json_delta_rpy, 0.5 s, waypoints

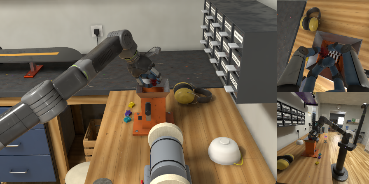R 781 -61 203, 57 -6 -82, -80 -24 -54, 23, tips 0 -20 148, 30 0 146, 0 18 147, 20 0 104. Camera -11 -864 710, 60 67 -44, 73 -68 -5

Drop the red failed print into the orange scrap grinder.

{"arm": {"position": {"x": 0.0, "y": -0.8, "z": -1.0}, "rotation": {"roll": 0.1, "pitch": -0.2, "yaw": 0.1}, "grip": 0.28, "thumb": {"thumb_x": 0.0, "thumb_y": -11.5, "thumb_z": -3.6}, "index": {"index_x": -0.1, "index_y": 0.0, "index_z": 0.1}, "middle": {"middle_x": 0.0, "middle_y": 8.5, "middle_z": -0.5}, "ring": {"ring_x": 0.1, "ring_y": 0.0, "ring_z": -0.3}}}
